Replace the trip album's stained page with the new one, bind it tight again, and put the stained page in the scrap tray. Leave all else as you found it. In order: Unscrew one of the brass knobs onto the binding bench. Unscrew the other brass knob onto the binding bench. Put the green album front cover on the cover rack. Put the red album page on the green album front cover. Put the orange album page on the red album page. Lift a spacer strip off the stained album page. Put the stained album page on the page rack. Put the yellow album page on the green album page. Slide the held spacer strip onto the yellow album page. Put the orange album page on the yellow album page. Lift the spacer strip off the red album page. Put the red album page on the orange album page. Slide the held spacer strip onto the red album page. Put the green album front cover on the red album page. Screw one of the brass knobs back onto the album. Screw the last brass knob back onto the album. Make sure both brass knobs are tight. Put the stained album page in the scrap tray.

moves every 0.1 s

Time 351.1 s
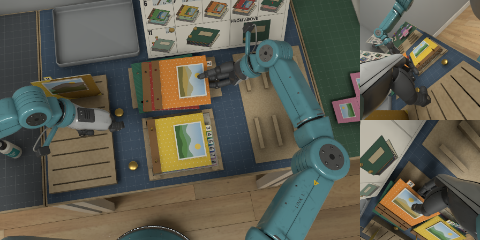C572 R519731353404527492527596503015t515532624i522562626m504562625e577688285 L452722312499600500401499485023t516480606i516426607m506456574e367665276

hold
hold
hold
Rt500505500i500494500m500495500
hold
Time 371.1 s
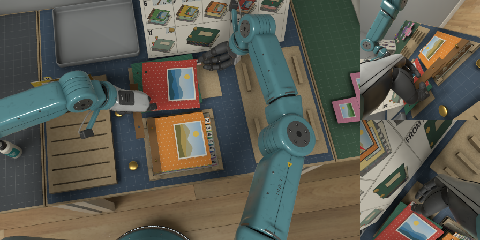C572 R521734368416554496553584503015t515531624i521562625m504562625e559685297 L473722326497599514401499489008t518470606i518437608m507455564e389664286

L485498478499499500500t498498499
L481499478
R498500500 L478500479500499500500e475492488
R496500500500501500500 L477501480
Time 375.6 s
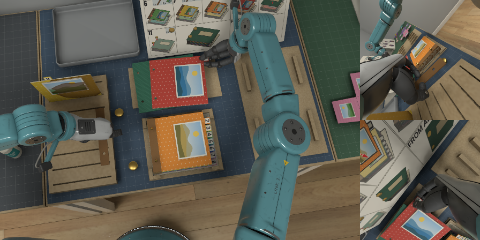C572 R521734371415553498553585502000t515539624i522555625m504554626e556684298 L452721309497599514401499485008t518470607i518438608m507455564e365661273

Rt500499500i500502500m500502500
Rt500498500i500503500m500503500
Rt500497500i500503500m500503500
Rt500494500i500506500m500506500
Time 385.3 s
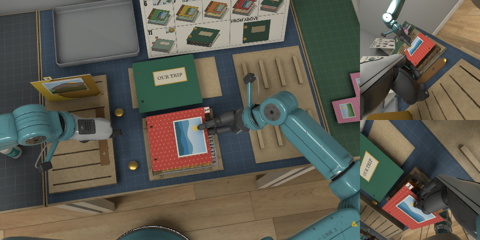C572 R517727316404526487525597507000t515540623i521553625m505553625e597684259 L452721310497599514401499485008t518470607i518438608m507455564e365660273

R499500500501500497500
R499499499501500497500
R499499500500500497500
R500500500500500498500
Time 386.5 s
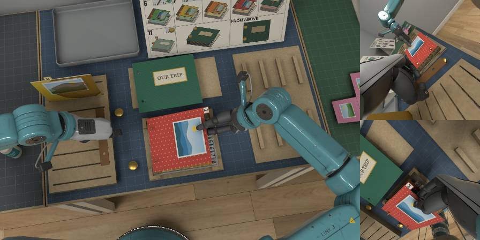C572 R517727316408536487536593506000t515540623i521553625m505553625e596685261 L452721310497599514401499485008t518470607i518438608m507455564e365660273

Rt503529485i499480489m500488493
Rt501510496i500493497m500496498
Rt500499500i500501500m500501500
Rt500499500i500501500
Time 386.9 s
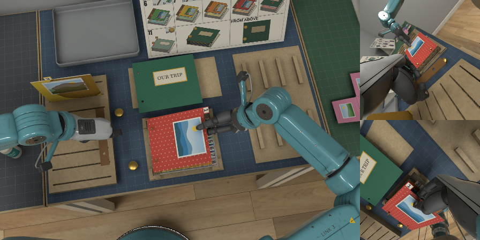C572 R517727316408536487536593506000t515539623i521554625m506554625e596685261 L452721309497599514401499485008t518470607i518438608m507455564e365660273

Rt500499500i500501500m500502500
Rt500498500i500502500m500502500
Rt500495500i500505500m500506500
Rt500494501i500506500m499505500
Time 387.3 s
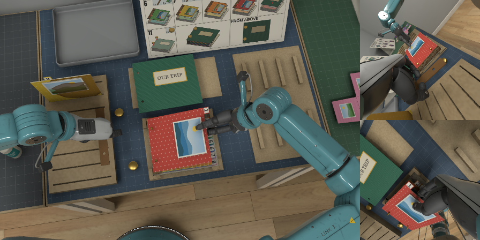C572 R517727316408536487536593506009t515535623i521558625m506559625e596685261 L452721309497599514401499485008t518470607i518438608m507455564e365660273

Rt500496501m499504500
hold
hold
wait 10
R500499500500500498500
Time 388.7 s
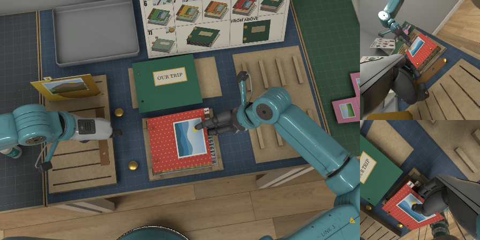C572 R517727316408536487536593506015t515532624i521562625m505561625e596685261 L452721309497599514401499485008t518470607i518438608m507455564e365660273

R500499501500500495500
R500499501500500492500
R500500500500499490500
R501500500501499489500
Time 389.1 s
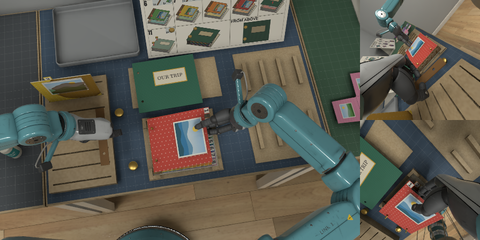C572 R517727316412546487545589506015t515532624i521562625m505561625e594685264 L452721309497599514401499485008t518470607i518438608m507455564e365660273

R502501500501500489500
R502502500501500489500
R502502501502500489500
R502502501502500490500
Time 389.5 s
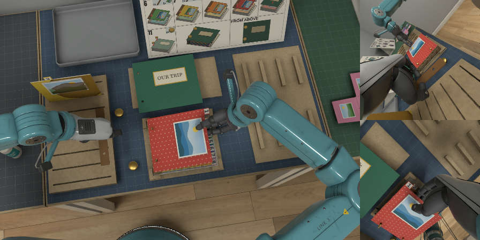C572 R518728316421559488559580508015t515532624i521562625m505562625e592685267 L452721310497599514401499485008t518470607i518438608m507455564e365660273

R503502501501500491500e496497508
R505502501501500493500
R507502501501500496500
R507501500
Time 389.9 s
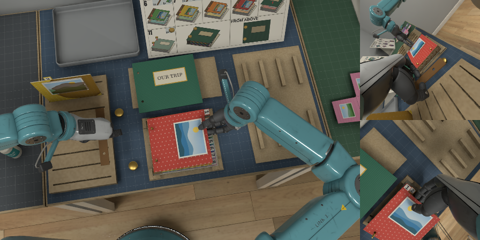C572 R520729317427567489567574510015t515532624i521562625m505561625e591684269 L452721310497599514401499485008t518470607i518438608m507455564e365660274

R507501501
R507501502499500502500
R507500502499500503500
R507499502500500503500
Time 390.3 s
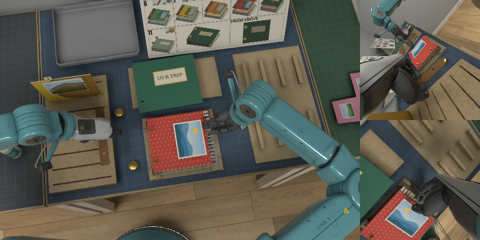C572 R523729317426566488565575509015t515532624i521562625m505561625e592684267 L452721310497599514401499485008t518470607i518438608m507455564e365660274

R507499502500500503500
R506499502
R505499502499500501500
R502499501500500501500
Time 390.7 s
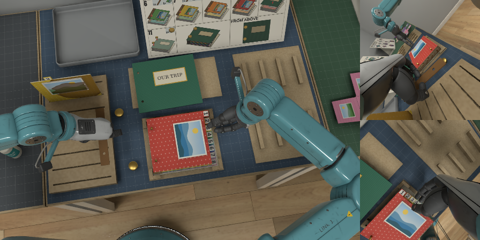C572 R526729318424564488563577509015t515532624i521562625m505561625e594683266 L452721309497599514401499485008t518470607i518438608m507455564e365660274

hold
R500500500
hold
hold
R503500503 L504500500
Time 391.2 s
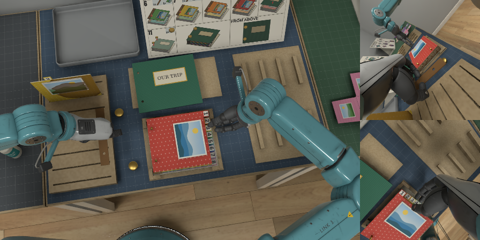C572 R526729318423563488562578509015t515532624i521562625m505561625e594683265 L452721310497599514401499485008t518470607i518438608m507455564e365660274

R506499508 L508501500
R508499514500500501500 L513501500
R507499518499500502500 L515501500
R502500523 L519501500
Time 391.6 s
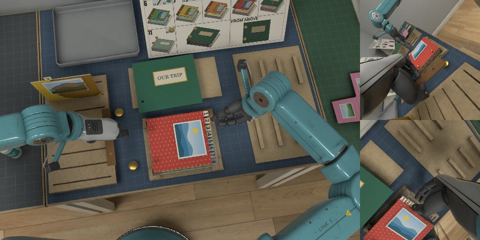C572 R529728324422562488561579508015t515532624i521562625m505561625e593683267 L457722309497599514401499485008t518470607i518438608m507455564e368660276

R498502526 L521501500
R496503527 L522501500
R496504527501500501500 L523502499
R496503528 L523502499
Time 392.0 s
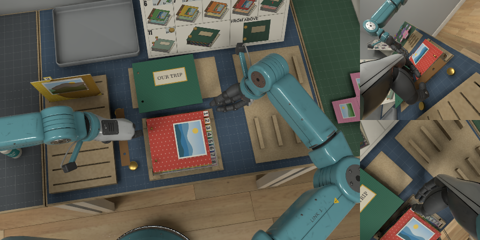C572 R528729335422561487560579508015t515532624i521562625m505561625e586686275 L467722309497599514401499485008t518470607i518438608m507455564e376660281

R495503528 L522502499e519498509
R493504527500500500500 L521502499
R492506525 L521503499
R489506521 L522505498
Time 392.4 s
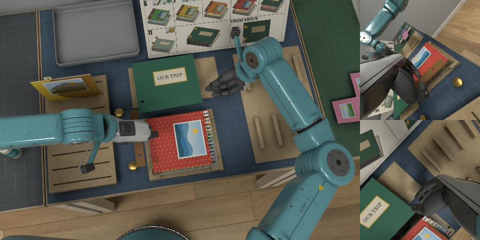C572 R525731346421560487560580508015t515532624i521562625m505561625e578689283 L476723309497599513401499485008t518470607i518438608m507455564e385660284

R486507516 L521507498
R487506511 L517509499
R491505507 L513511499
R496503504 L509511499
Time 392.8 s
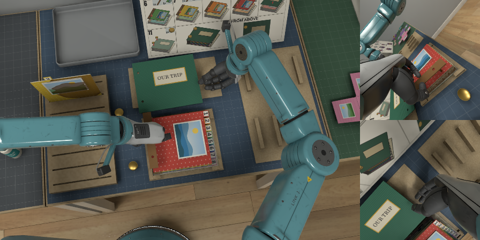C572 R521733351421561487560580508015t515532624i521562625m505561625e572690288 L483726308497599513401499485008t518470607i518438608m507455564e392662287

L506508499
L503504499
hold
hold
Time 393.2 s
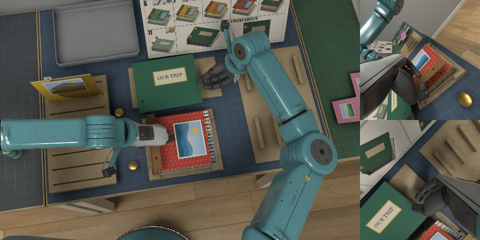C572 R520734352421561487560580509015t515532624i521562625m505561625e571690288 L485729308497599514401499485008t518470607i518438608m507455564e393664287

L500501500499500500500
L500503500498500500500
L499503499498500501500
L499503499498500501500e502498500
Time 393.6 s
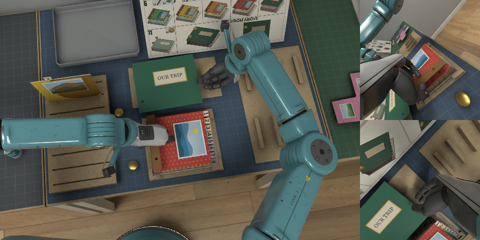C572 R520734352421561487560580509015t515532624i521562625m505561625e571690288 L485730307497599511401498485008t518470607i518438608m507455564e393664287

L499503499498500500500
L499503499498500500500
hold
L500502500499500500500
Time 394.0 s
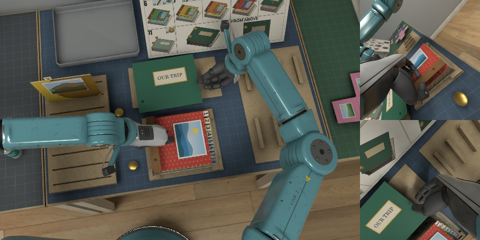C572 R520734352421561487560580509015t515532624i521562625m505561625e571690288 L485731307496600509401498485008t518470607i518438608m507455564e394664287

L500502500
L500502500
L500503500
L500503500
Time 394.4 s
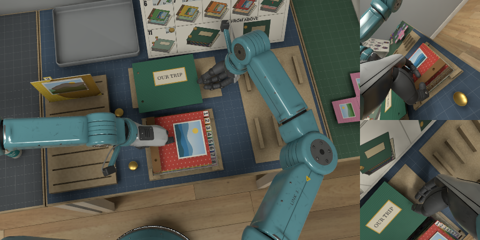C572 R520734352421561487560580509015t515532624i521562625m505561625e571690288 L485733307497600508401498485008t518470607i518438608m507455564e394665287

L500503500
L500503500499500500500
L500504500
L499504500
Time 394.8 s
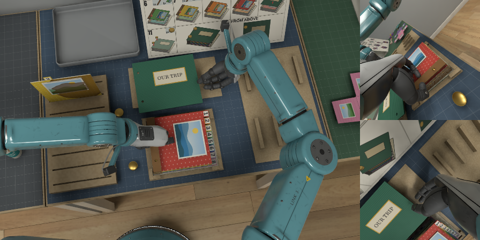C572 R520734352421561487560580509015t515532624i521562625m505561625e571690288 L485734307497600507401498486008t518470607i518438608m507455564e394666287

L499503500
L500503500
L500503500
L500503501
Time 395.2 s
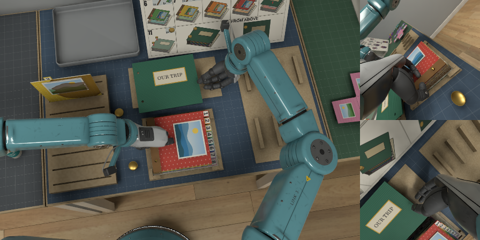C572 R520734352421561487560580509015t515532624i521562625m505561625e571690288 L484735307497600508401498486008t518470607i518438608m507455564e394667287

hold
L500501500
hold
hold
hold
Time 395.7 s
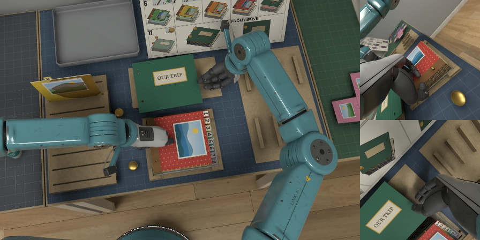C572 R520734352421561487560580509015t515532624i521562625m505561625e571690288 L484736307497600508401498485008t518470607i518438608m507455564e394667287

Lt499497498i501504499
Lt499499499i500502499
Lt500501500i500500499
Li500499500
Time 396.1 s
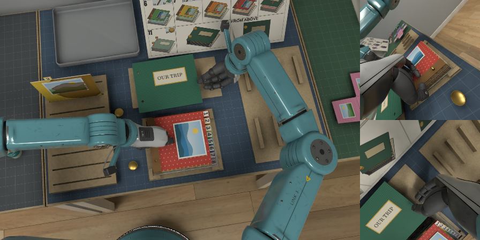C572 R520734352421561487560580509015t515532624i521562625m505561625e571690288 L484736307497600508401498485009t517470607i518437608m507455564e394667287

Lt500502500i500498500
Lt500503500i500496500m500500501
Lt500508501i499491500m500501505
Lt499508500i499491500m500500506
